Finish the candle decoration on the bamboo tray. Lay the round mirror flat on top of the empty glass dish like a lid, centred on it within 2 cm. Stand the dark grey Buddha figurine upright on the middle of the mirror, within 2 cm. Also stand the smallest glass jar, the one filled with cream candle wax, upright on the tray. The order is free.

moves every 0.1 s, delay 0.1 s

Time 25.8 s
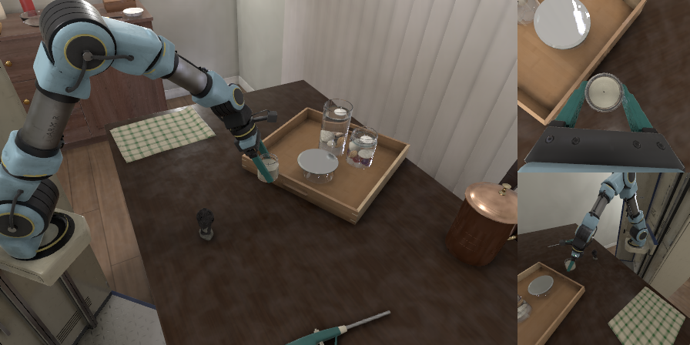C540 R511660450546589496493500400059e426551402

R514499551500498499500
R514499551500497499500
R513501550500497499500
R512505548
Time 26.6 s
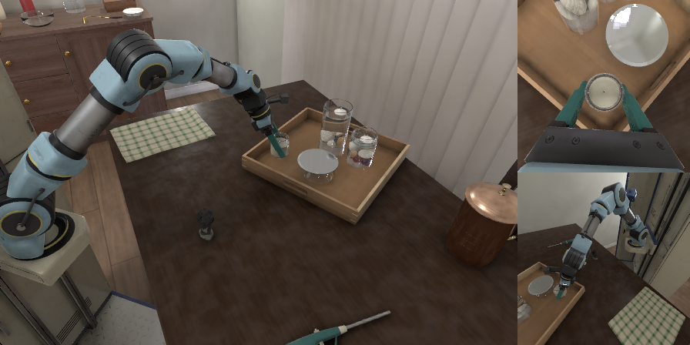C540 R521671486547588499499500400059e443572424

R500514500500500499500
R499505500
hold
hold
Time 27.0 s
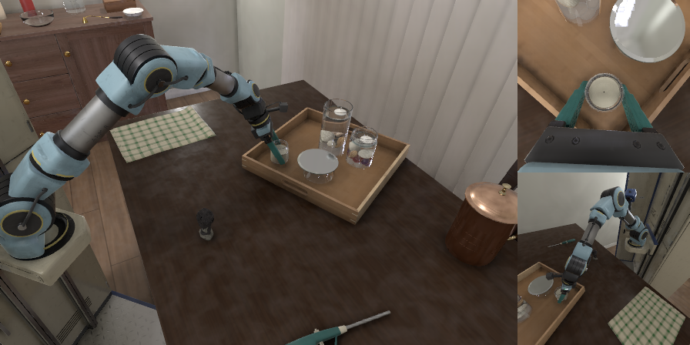C540 R521675486547588499499500400059e444573426

hold
hold
hold
R500498499
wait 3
R499499499
R499501499
R500502499
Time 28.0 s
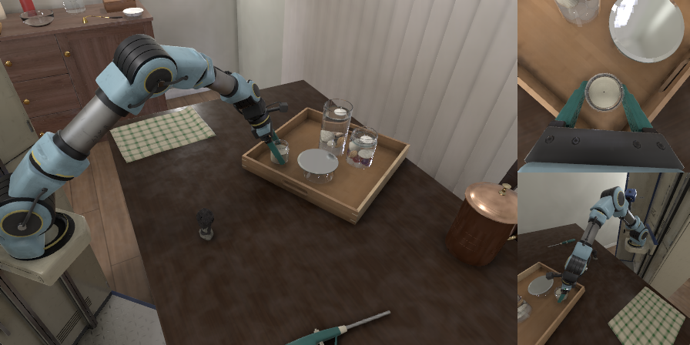C540 R521675486547588499499500400059e444573425

R500503500
R499503500
R499503500
R499503500
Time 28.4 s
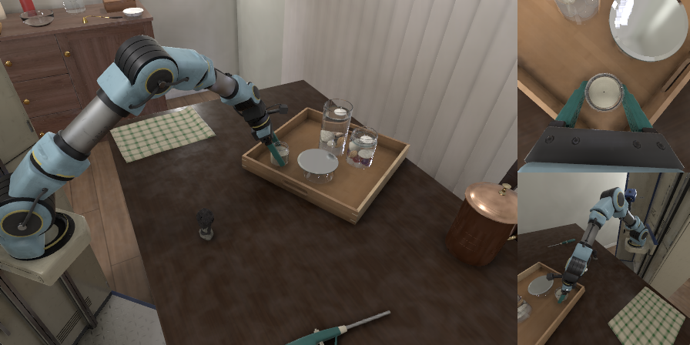C540 R521677486547588499499500400059e444574426

R500499500
hold
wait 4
R499499499500500500521
hold
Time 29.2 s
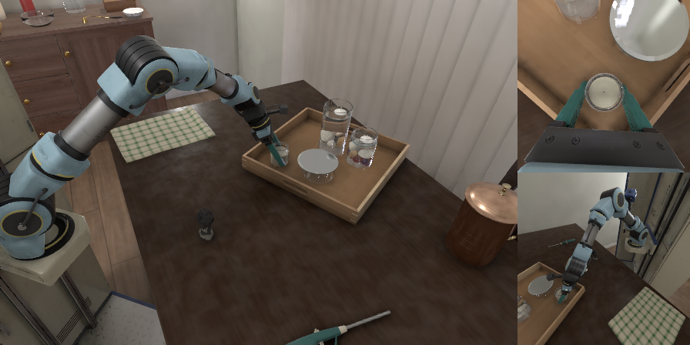C540 R521677486547588499499500400059e444574426

hold
hold
R500499500
hold
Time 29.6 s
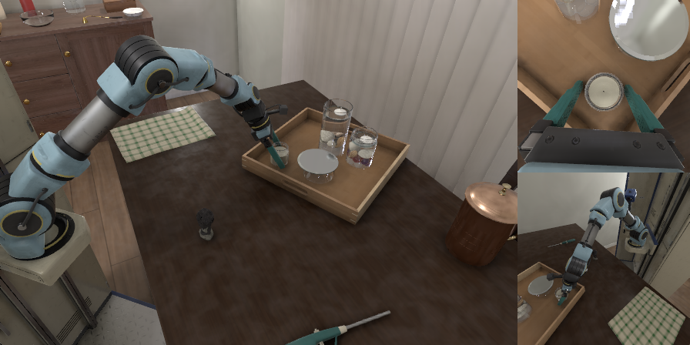C540 R521677486547588499499500400080e444574426

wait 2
R498484500
R495468500
R493456499
R490453497
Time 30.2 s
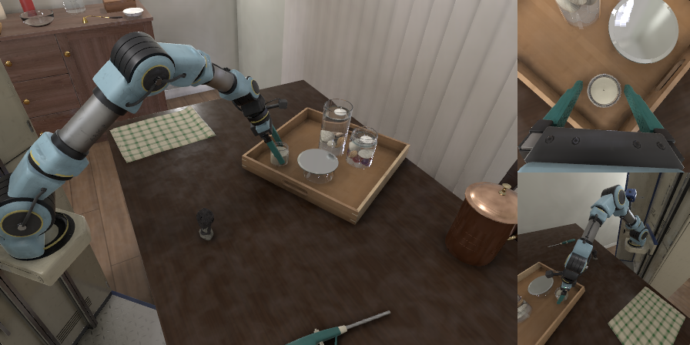C540 R520670486547588499499500400080e442571424

R486454489500502500500
R480461478500504500500
R476475467500506501500
R473488458500507501500
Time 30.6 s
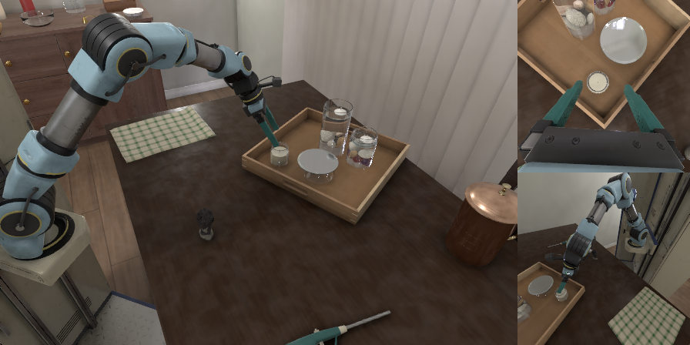C540 R513651481548588498496500400080e433560417

R472496455500507500500
R471498454500507500500
R471499454499507501500
R472499454499508501500
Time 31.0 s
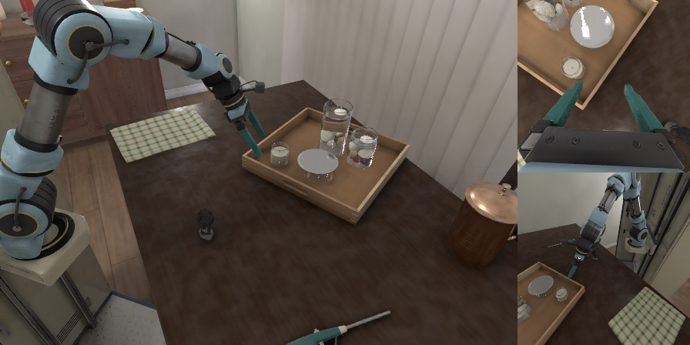C540 R501648462547588494486501401080e420548407

R472499454500508501500
R471499455500507501500
R471499454500507501500
R472499455500507500500
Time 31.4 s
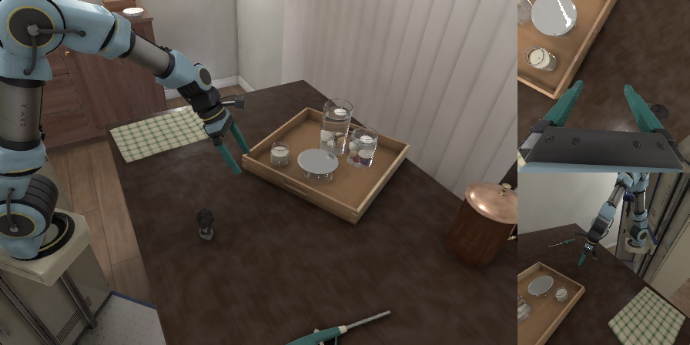C540 R489648442546588489475500403080e406541400

R472499455499508500500
R472499455499508501500
R473501457500506501500
R475504461500504500500
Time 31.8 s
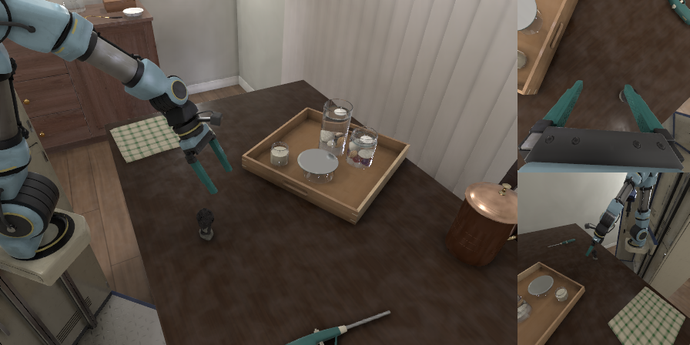C540 R475648420544588483463500407080e386536394

R479506469
R485506478500501501500
R492503489
R498501497
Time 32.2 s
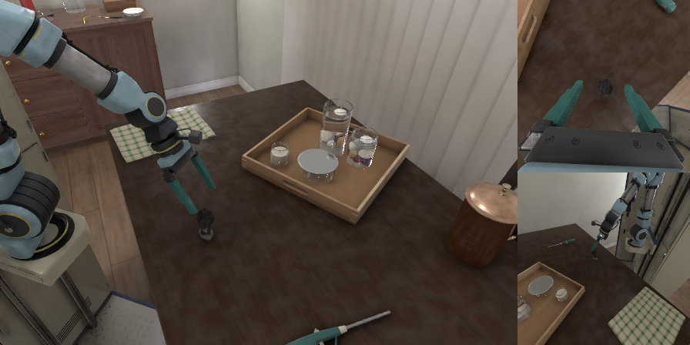C540 R467651408543589482461500408080e379535392

R500500500
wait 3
R500500500
hold
R500500500
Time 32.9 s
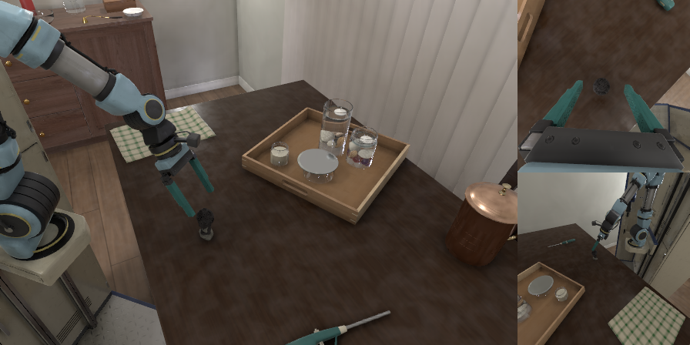C540 R467651408543589482461500408080e379535392

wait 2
R503513501
R506527502499500499500
R505533500
R503532499500500500500
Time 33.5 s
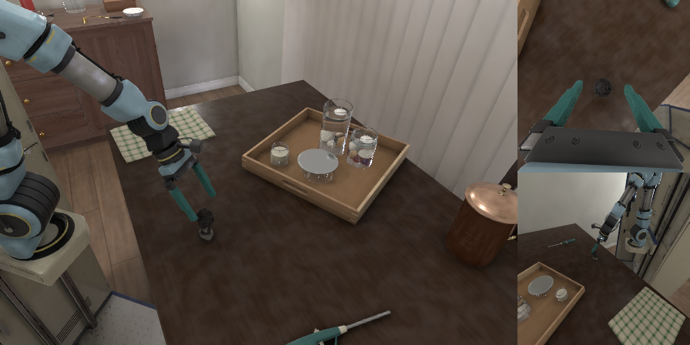C540 R469659408543588481461499408080e390537394

R502529498
R502524499
R501513499
hold
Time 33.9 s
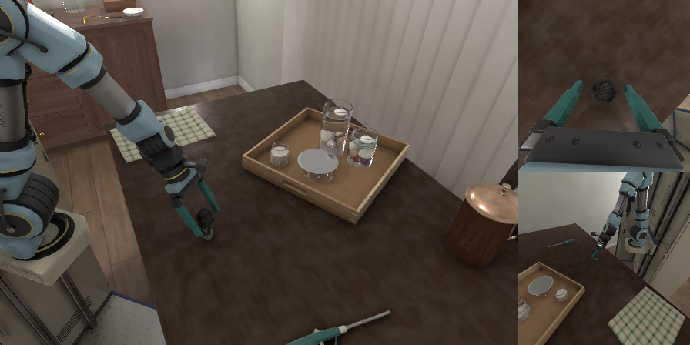C540 R470670408543588481461500408080e401539395

R500499499
hold
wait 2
R500500500500500500460
R500500500500500500460
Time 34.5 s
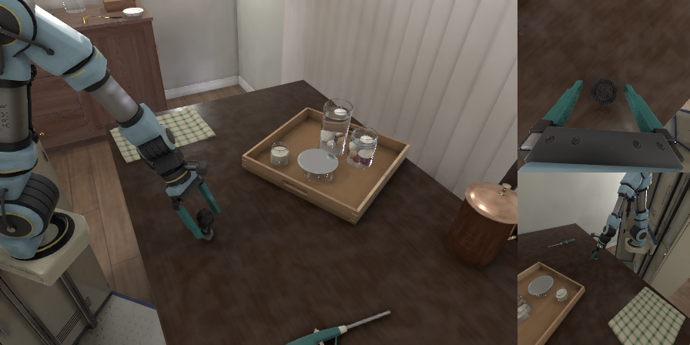C540 R470671408544588481461500408079e402539396

R500499500500500500460
R500499500500500500460
R500499500500500500460
R500500500500500500460
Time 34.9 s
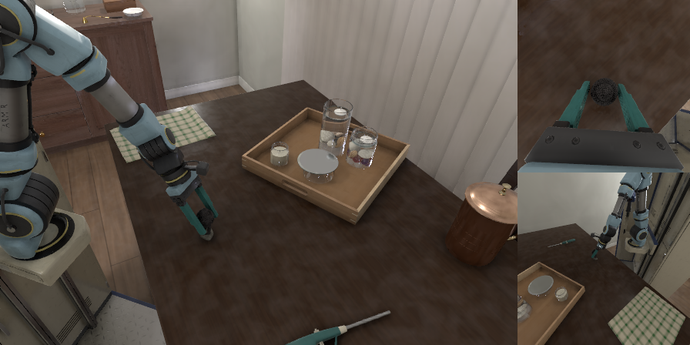C540 R470671408544588481461500408048e402539396

R500500500500500500460
R499500499500500500490
R500492500500500500490
R502479500500500500490
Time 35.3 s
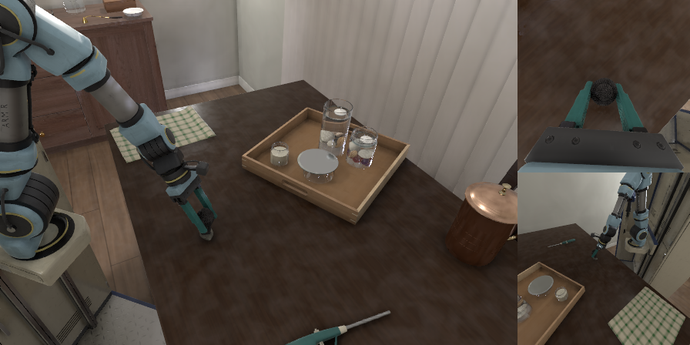C540 R470670408543588481461500408042e400539395

R505464502
R507453504
R515454511500497500500
R526463521500493500500
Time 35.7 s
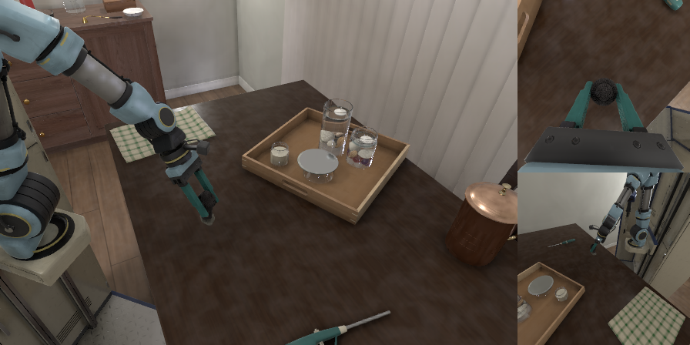C540 R474652410544588482462500407042e387536393

R536477528500490500500
R542490533500489500500
R544498535500488499500
R544500535501488499500
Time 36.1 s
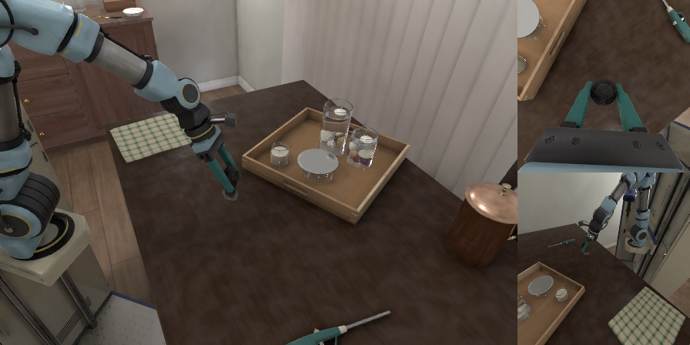C540 R491646424545588489477499403042e399538395

R544500535501487499500
R544500535500487499500
R543500535500488499500
R543500535501488499500
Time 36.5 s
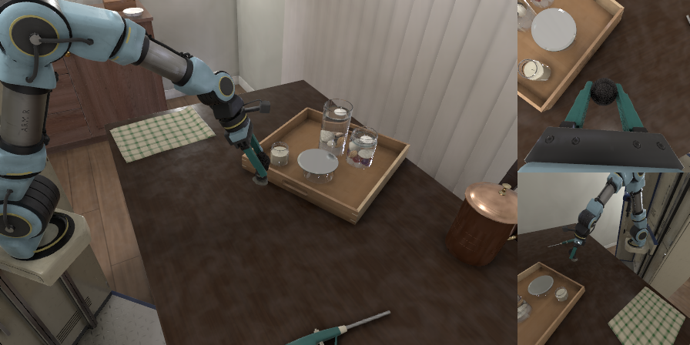C540 R510647440546589497496499400042e417545397

R543499536501488499500
R544499535500488500500
R543500535500487500500
R543500535501487499500
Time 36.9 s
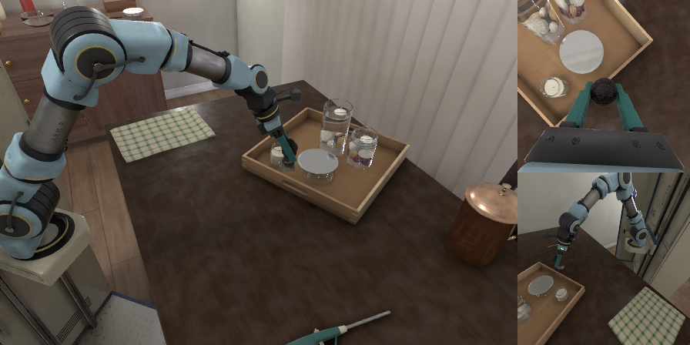C540 R529647455545589506514499401042e435557400

R542501534501488499500
R540503533501490499500
R533508528501493499500
R522513518500496499500
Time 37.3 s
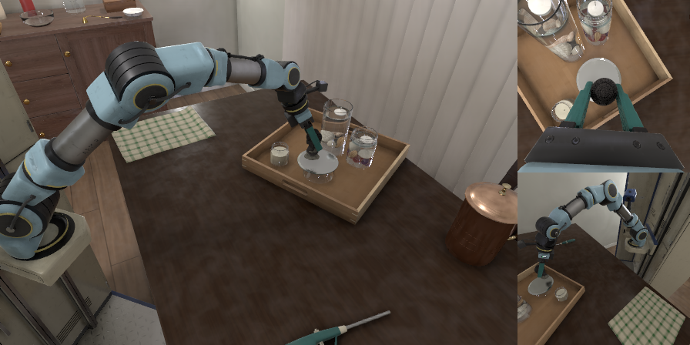C540 R546649469544589514529500404042e451573405

R512512510
hold
hold
hold
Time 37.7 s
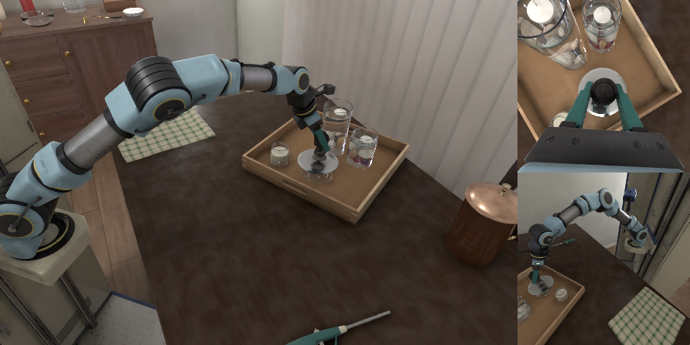C540 R550652472544589514530500405042e453577407

hold
hold
hold
R499498500
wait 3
R499500499
R499501499
R499503500
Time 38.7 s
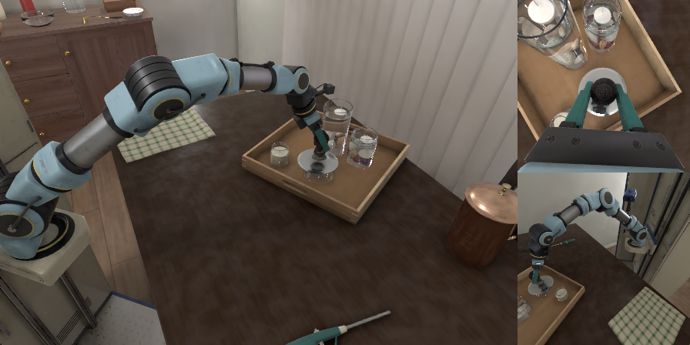C540 R549652472544589514530500405042e453577407

R499504500
R499503500
R499503499
R499503499
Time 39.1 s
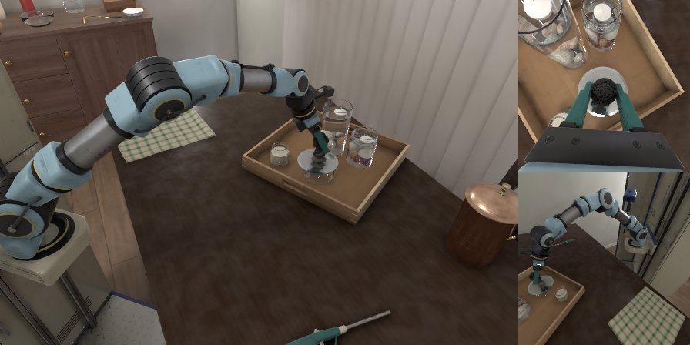C540 R549654472544589514530500405042e454577407

R500503500
R500499500
hold
hold
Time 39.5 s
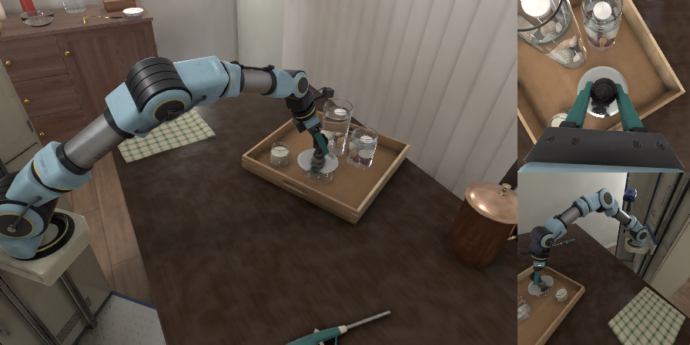C540 R549655472544589514530500405042e454577407

hold
hold
hold
R500499500500500500528
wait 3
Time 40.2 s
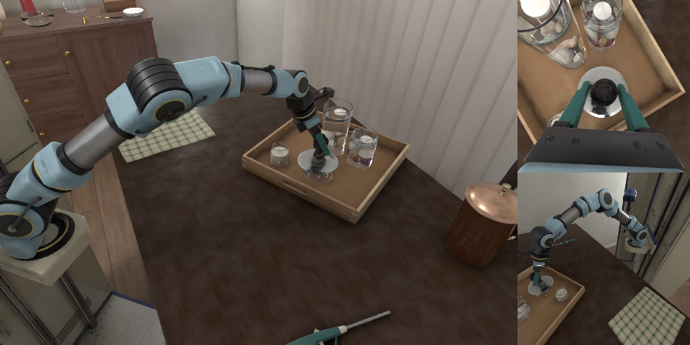C540 R549655472544589514530500405057e454578407

hold
hold
R497494499
R493484497
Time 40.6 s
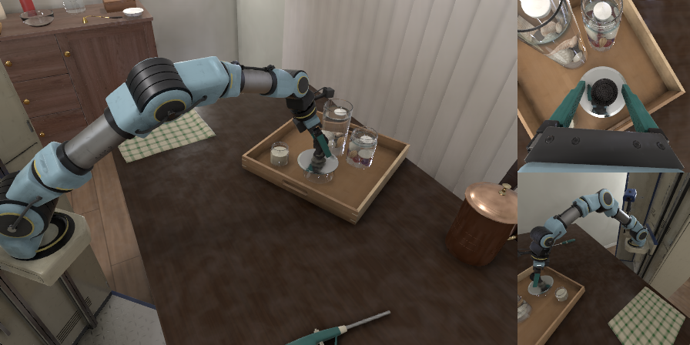C540 R549655472544589514530500405070e454578407

R488472496
R484463495
R480460493
R474461491
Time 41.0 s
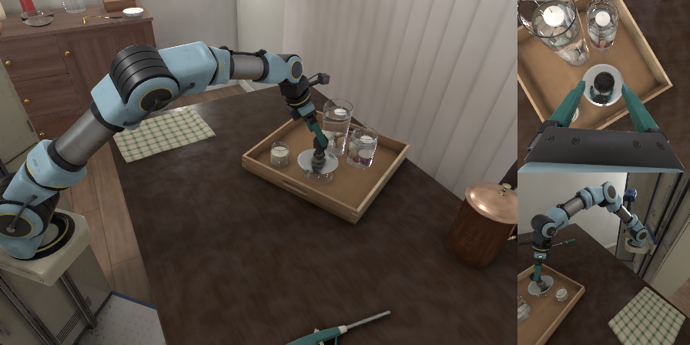C540 R542640469544588514530500405070e447568403

R470466490
R467474489
R468482490
R474487492
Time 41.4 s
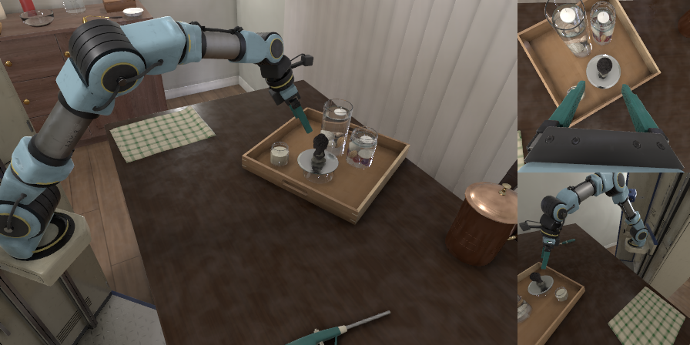C540 R530629465545588514530500405070e437558399

R482491494
R491496497
hold
hold
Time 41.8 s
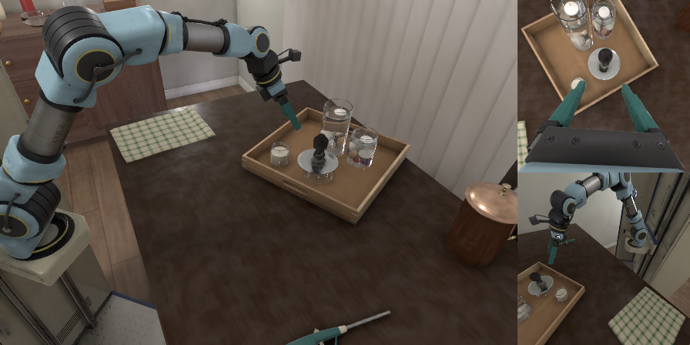C540 R524626464544588514530500405070e430553396

hold
hold
hold
hold
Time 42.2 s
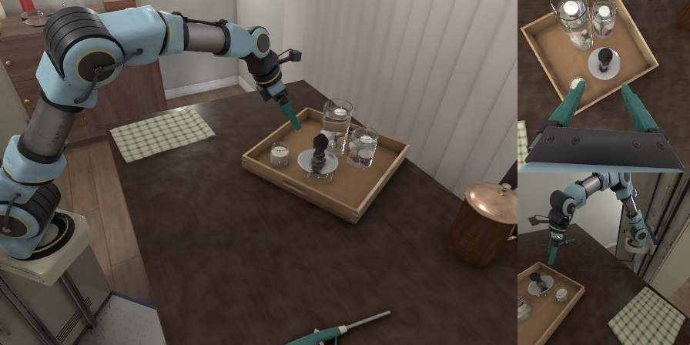C540 R524626464544589514530500405070e430553396

hold
hold
hold
hold
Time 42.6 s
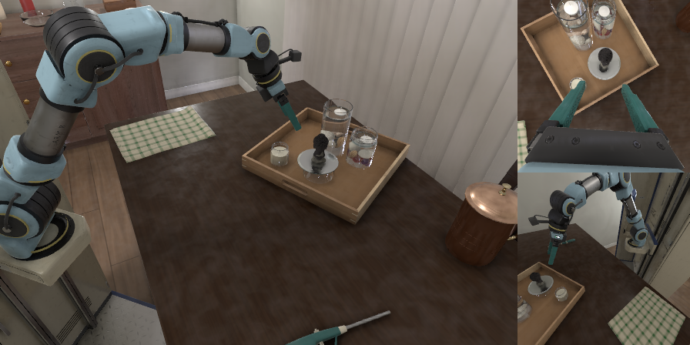C540 R524626464544589514530500405070e430553396

done
